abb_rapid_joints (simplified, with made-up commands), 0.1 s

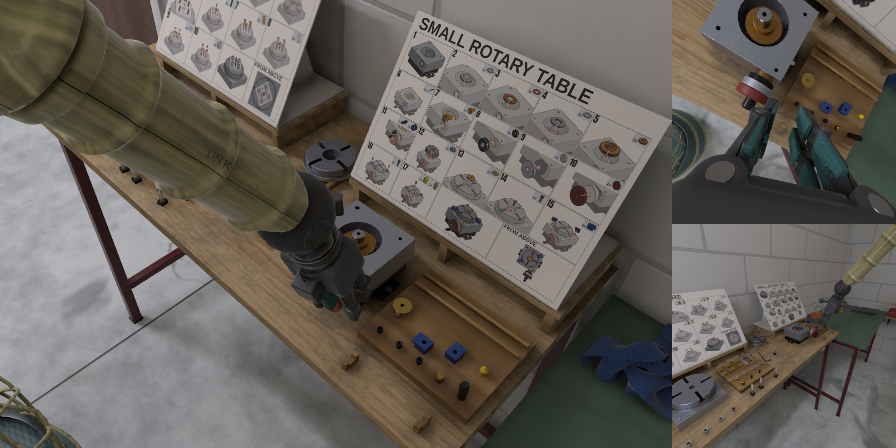R joints 165 38 -30 117 -38 -15 161, 582 -622 987, 36 -2 -93, 15 -99 8, 26. Torso joints 655. Base. Camera 181 -946 1650, 53 45 -71, 65 -76 0
MoveAbsJ [165.0,38.2,-30.0,117.4,-38.2,-14.6,160.8], v10, fine, tool0;
g_MoveTo 26.3;
Set_torso [654.8];
Set_base [0.0,0.0,0.0];

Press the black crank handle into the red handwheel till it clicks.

MoveAbsJ [160.9,38.1,-28.4,109.6,-30.0,-26.1,152.3], v400, fine, tool0;
